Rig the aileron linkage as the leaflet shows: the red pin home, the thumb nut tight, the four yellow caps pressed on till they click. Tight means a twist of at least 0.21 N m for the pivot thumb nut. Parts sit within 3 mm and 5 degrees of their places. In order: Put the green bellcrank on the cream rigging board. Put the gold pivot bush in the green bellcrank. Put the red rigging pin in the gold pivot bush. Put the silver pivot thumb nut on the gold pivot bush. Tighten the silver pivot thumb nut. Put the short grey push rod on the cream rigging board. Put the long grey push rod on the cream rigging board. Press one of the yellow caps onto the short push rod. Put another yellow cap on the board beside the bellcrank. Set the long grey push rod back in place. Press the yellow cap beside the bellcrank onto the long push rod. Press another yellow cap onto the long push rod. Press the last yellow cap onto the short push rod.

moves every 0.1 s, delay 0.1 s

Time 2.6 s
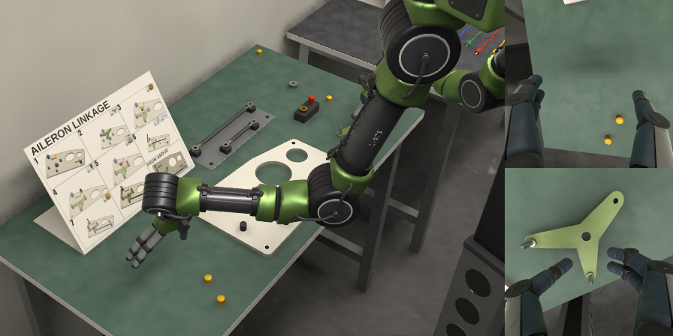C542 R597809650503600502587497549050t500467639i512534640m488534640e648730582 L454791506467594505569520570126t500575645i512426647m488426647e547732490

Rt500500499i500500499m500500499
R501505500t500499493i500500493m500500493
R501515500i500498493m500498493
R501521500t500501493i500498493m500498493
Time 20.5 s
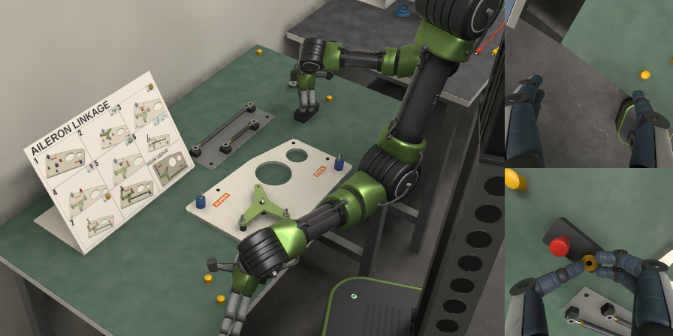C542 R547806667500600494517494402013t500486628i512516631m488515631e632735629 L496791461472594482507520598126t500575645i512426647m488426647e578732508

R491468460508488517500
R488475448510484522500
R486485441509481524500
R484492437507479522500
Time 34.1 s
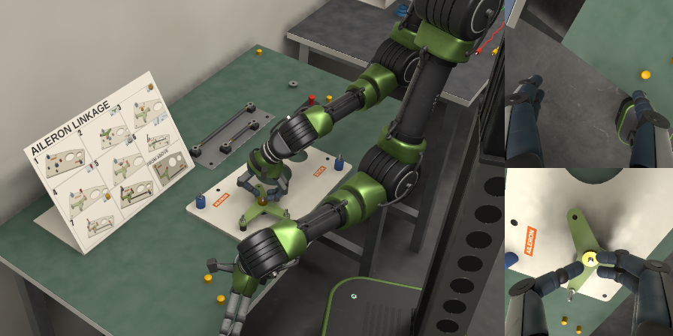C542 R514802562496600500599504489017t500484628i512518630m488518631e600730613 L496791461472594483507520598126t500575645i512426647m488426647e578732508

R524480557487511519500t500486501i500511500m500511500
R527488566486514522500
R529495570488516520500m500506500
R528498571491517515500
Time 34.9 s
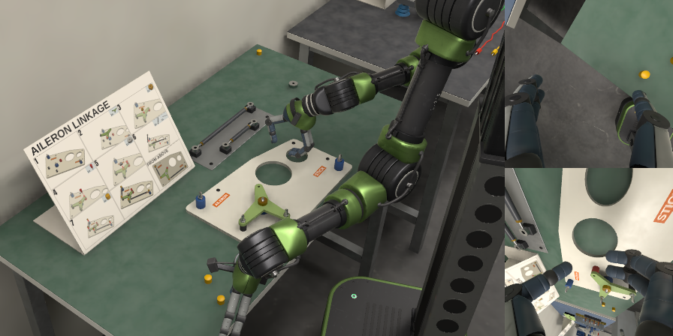C542 R530795607462592489582528450043t500470629i512530631m488530631e643733641 L496791461472594482507520598126t500575645i512426647m488426647e578732508

R526500569501522499500
R526500570501522499500t500499501
R526500570501522498500
R526500570501522497500
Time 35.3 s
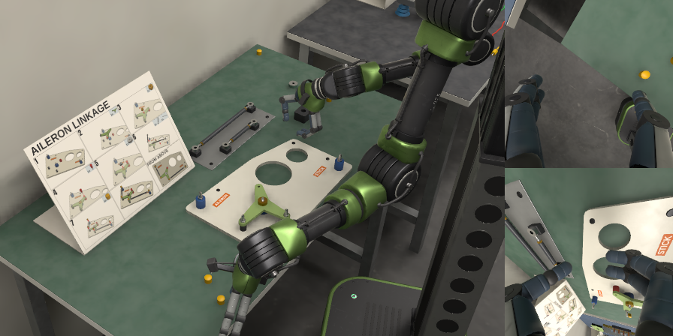C542 R537795628462592498569527433044t500469629i512530631m488530631e651731640 L496791461472594482507520598126t500575645i512426647m488426647e578732508

R525499569501521492500
R524499569500520486500
R522499570497518480500
R522500569494516476500
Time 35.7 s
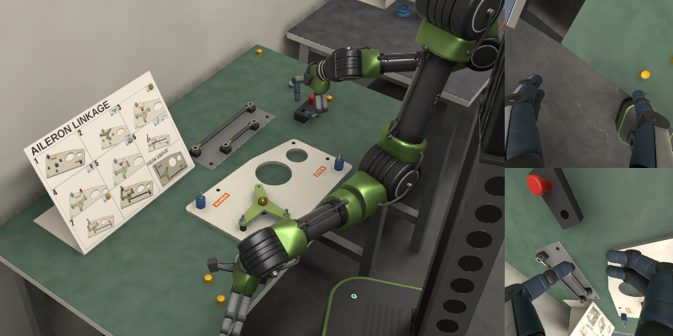C542 R545795652472596506553520418044t500468630i512530631m488530631e656729631 L497791461472594482507520598126t500575645i512426647m488426647e578732508

R520503564492512477500
R518507554491509481500
R513511538494506487500
R508512522497504493500
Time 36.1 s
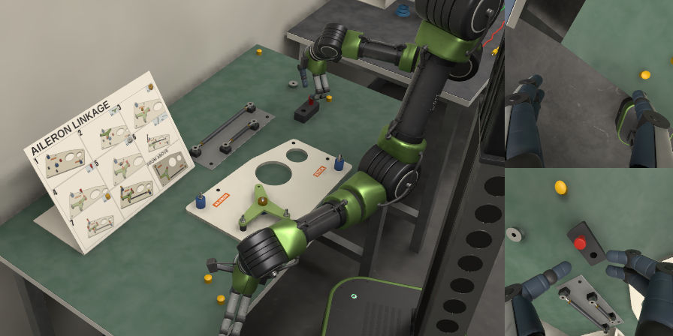C542 R552797673497600498543500410044t500468630i512530631m488530631e643733624 L496791461472594482507520598126t500575645i512426647m488426647e578732508

R504509509499502497500
hold
hold
hold
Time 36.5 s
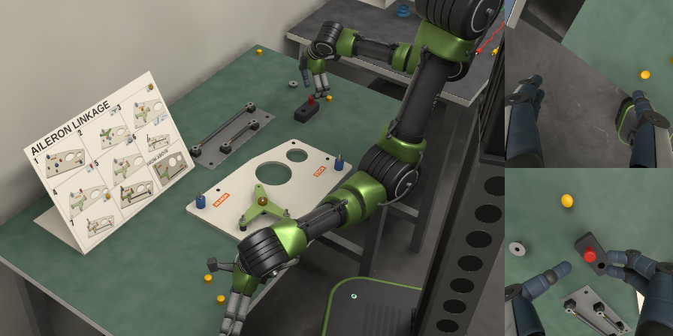C542 R554800676501600497541496409044t500468630i512530631m488530631e638734625 L497791461472594482507520598126t500575645i512426647m488426647e578732508

hold
hold
R501500501
R501500501
R501501501
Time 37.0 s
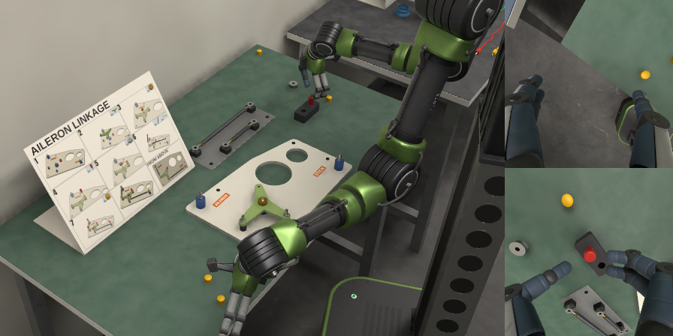C542 R553800676501600497541497409044t500468630i512530631m488530631e637734625 L496791461472594482507520598126t500575645i512426647m488426647e578732508

hold
R501500501
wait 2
R501507500t500505500i500495500m500495500
R501514500
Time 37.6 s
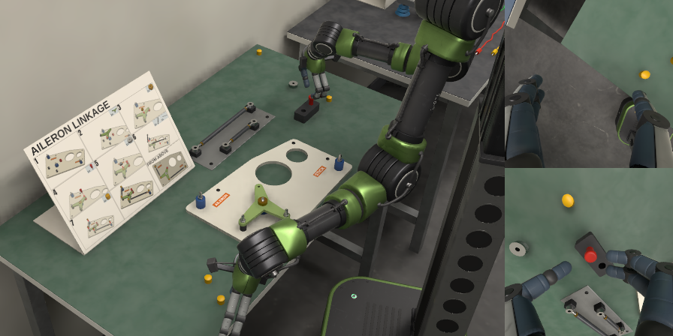C542 R553800676501600497541497409044t500469630i512530631m488529631e637734625 L496791461472594482507520598126t500575645i512426647m488426647e578732508

R501517500t500505500i500495500m500495500
R501515500t500505500i500495500m500495500
R501511500t500505500i500495500m500495500
R502507500t500505500i500495500m500495500
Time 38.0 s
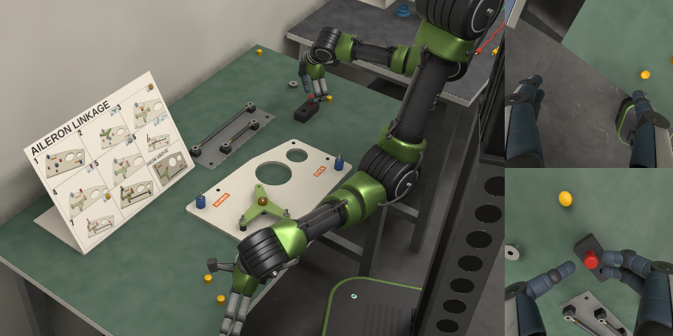C542 R553806676501600497541497409030t500476630i512523631m488523631e637734625 L496791461472594482507520598126t500575645i512426647m488426647e578732508

Rt500505500i500495500m500495500
Rt500505500i500495500m500495500
Rt500505500i500495500m500495500
Rt500505500i500495500m500495500
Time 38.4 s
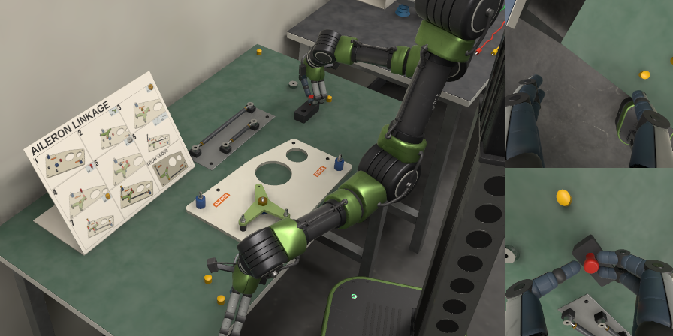C542 R553807676501600497541497409018t500482630i512517631m488517631e637734625 L496791461472594482507520598126t500575645i512426647m488426647e578732508

Rt500505500i500495500m500495500
Rt500505500i500495500m500495500
Rt500502498i500499499m500499499
Rt500505496i500497497m500497497
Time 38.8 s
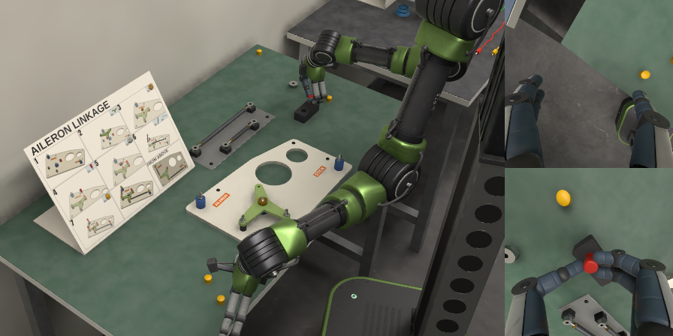C542 R553807676501600497541497409011t500486631i512514631m488513632e637734625 L496791461472594482507520598126t500575645i512426647m488426647e578732508

Rt500508494i500495496m500495496
Ri500494497m500494497
R501495501
R501486501
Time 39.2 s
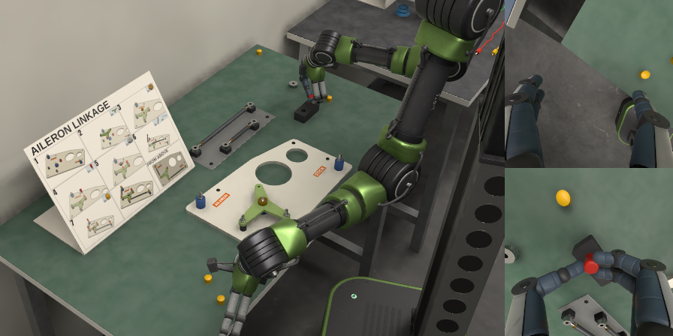C542 R553807676501600497541497409009t500487628i512513630m488513630e637734625 L496791461472594482507520598126t500575645i512426647m488426647e578732508

R499474495502501502500
R495463485504501505500
R490463470506502511500
R485472456508503518500
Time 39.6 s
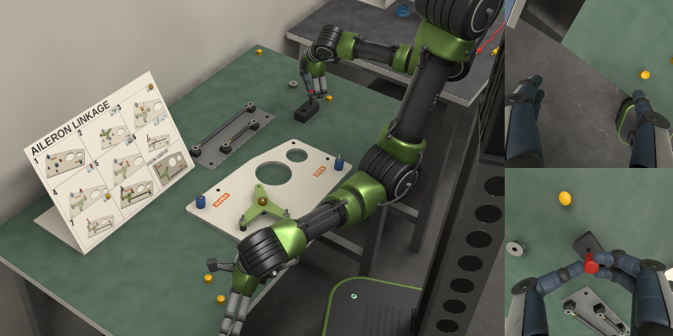C542 R552798674498600500540501408009t500487628i512513630m488513630e642733625 L496791461472594482507520598126t500575645i512426647m488426647e578732508

R481484446507503523500
R479493441504503525500
R477497439499503522500
R476500438495504516500
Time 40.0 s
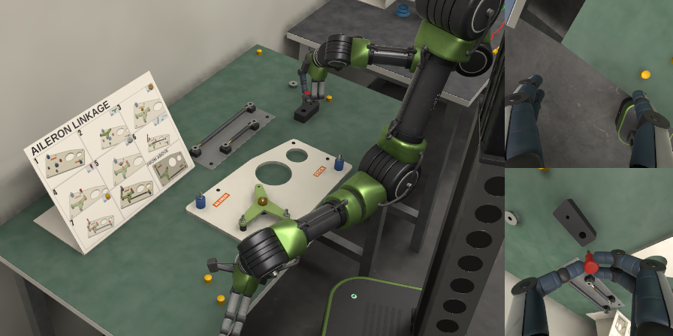C542 R545792655473596508534518408009t500487628i512514630m488513630e652731631 L497791461472594482507520598126t500575645i512426647m488426647e578732508

R475501438492504510500
R474501438490504505500
R473501437489503503500
R474500437489503501500
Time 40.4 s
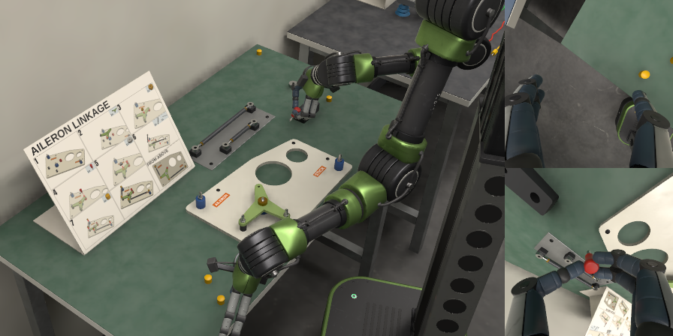C542 R536792634462592502528514405009t500487628i512514630m488513630e644733638 L496791461472594482507520598126t500575645i512426647m488426647e578732508

R474500437489504500500
R474500437490504498500
R473500437491504494500
R473499437494503487500
